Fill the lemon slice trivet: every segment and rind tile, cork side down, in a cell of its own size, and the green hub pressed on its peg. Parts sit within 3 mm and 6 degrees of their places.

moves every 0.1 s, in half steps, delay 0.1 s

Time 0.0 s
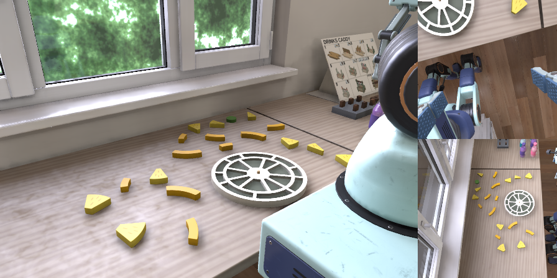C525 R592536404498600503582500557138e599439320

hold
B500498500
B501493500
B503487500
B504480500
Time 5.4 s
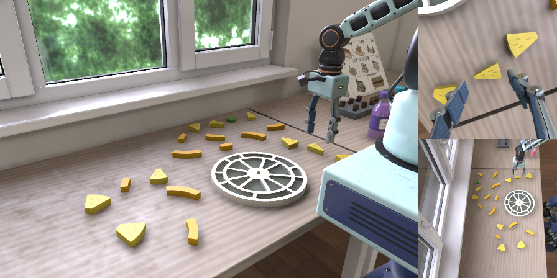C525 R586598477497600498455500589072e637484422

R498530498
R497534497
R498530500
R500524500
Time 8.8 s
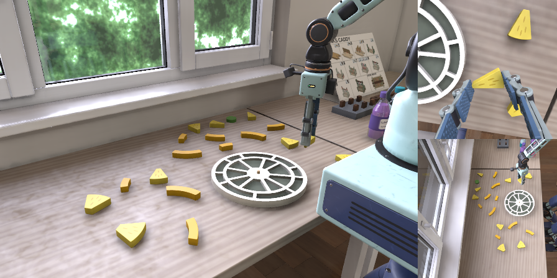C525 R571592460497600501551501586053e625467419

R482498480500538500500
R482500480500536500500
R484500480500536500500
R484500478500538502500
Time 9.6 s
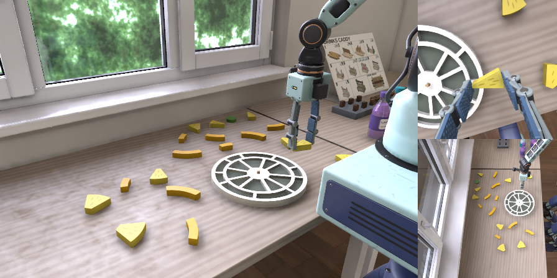C525 R564592451498600503590500545053e614459418

R483500482498536500500
R484500480500538500500e484492499
R484500480500536500500e492496498
R482498480500536502500
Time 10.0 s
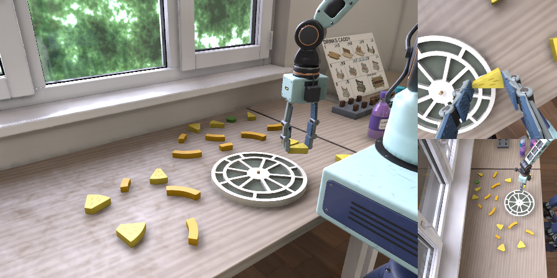C525 R560592447499600503598500517053e609456418

R481498482500536500500
R484500480500536500500
R482502478500538500500e489496502
R484502478500536500500
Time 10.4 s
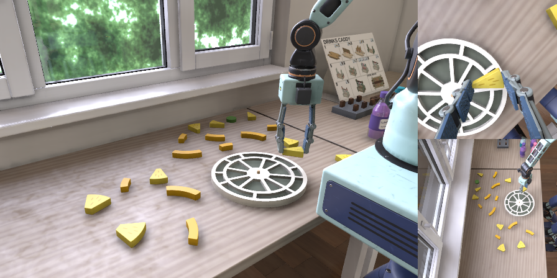C525 R556592443500600504599500490053e604454417

R482502478500536500500
R480500479500536500500e487498501
R482500480500538500500e497504505
R482500478498538502500
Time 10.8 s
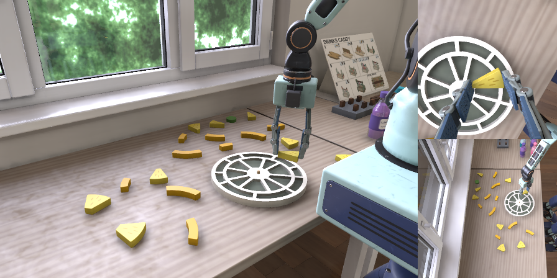C525 R552592438502600504593500462053e601453417

R479500475500538502500
R478500477500536500500e476494499
R478500477500536500500e485500503
R477500475500538500500
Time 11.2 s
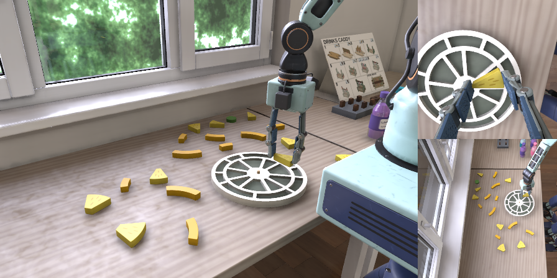C525 R547592433502600503578500438053e597452417

R477500473500536500500e485502505
R475504472500538500500
R477514473500538502500
R477524473500534500500
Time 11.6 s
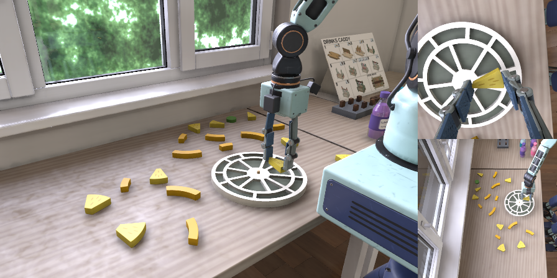C525 R542593427503600503557501418053e593452418

R483532482500526500500e463516519
R491532492498516500500e482524525
R498520498500508502500e496518518
hold
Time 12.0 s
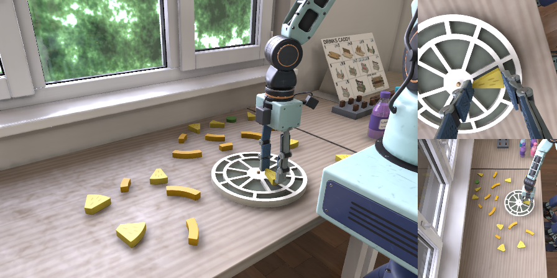C525 R539599423503600501543500410053e585455421

R500500500500500500500
hold
R500500500
hold
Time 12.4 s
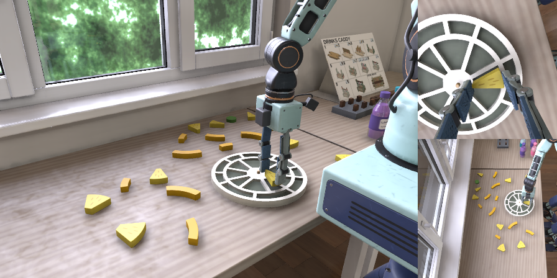C525 R539600423503600501542500409053e586456422

R500504500e501506504
R500508502500502500500e504512511
R499510504e507514514
R500508502502500500500e508512512
hold
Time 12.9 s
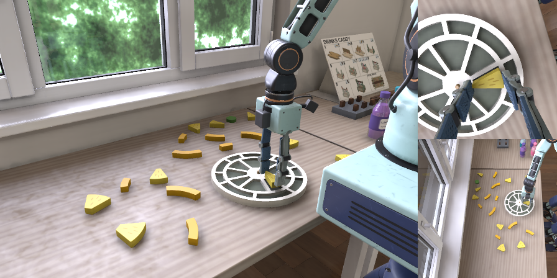C525 R539601424503600501541500409053e586458424

hold
hold
R500502500
R500504500
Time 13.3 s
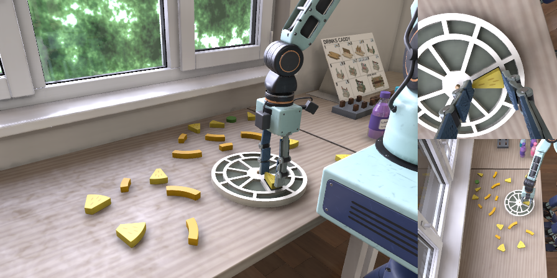C525 R539602424503600502542501409053e587458425

R500508500e502512509
R500508500
R500508500e510516512
R500508498
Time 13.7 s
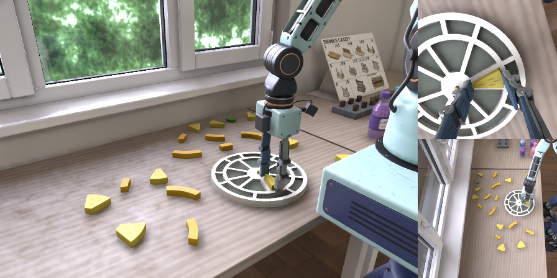C525 R539603424503600502542501409053e587460426

Re509512508
hold
hold
hold
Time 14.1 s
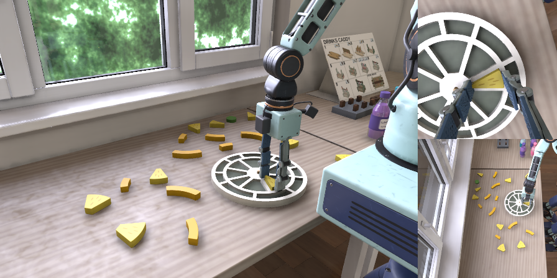C525 R539604424503600502542501409053e589462428

R500500500498500500515
R500500500500500500509
R500500500500500500500
hold
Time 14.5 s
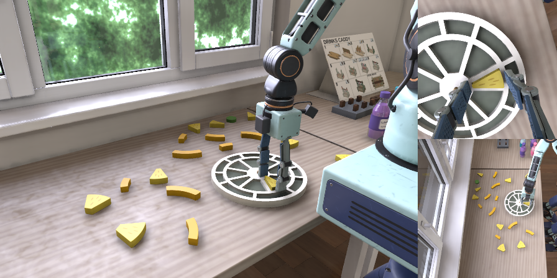C525 R539604424503600502542501409062e589462428

hold
hold
R500482502
R499462504
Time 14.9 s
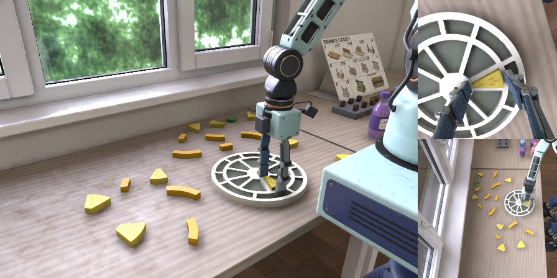C525 R539604423503600501542500409062e589462428

R499446514502494498500
R500442531503488497500
R500452555501484494500
R502466578502480492500
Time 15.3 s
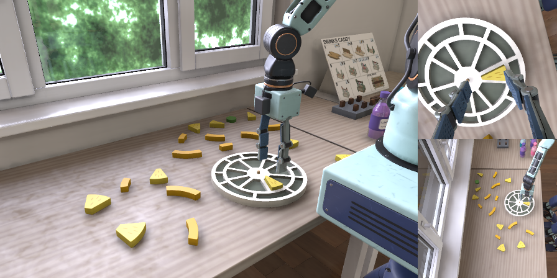C525 R539592428505600504547501412062e594456422

R501484590504476493500
R501496592506474493500
R503502591506472493500
R503502591508470493500
